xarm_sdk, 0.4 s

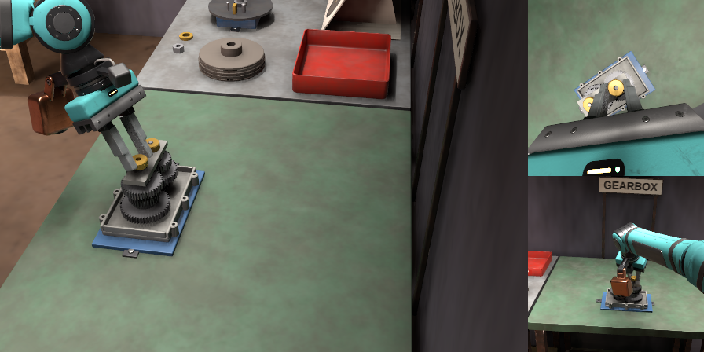R 567 -173 966, 24 -38 -89, -85 -53 0, 27. Camera 379 -986 1563, 35 70 -62, 89 -46 -1
arm.set_servo_cartesian([567.0, -173.1, 966.1, 179.8, -26.8, -57.9])
arm.set_gripper_position(207)

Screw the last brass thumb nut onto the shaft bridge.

arm.set_servo_cartesian([567.0, -173.0, 963.0, 179.8, -26.7, -57.9])
arm.set_gripper_position(4)
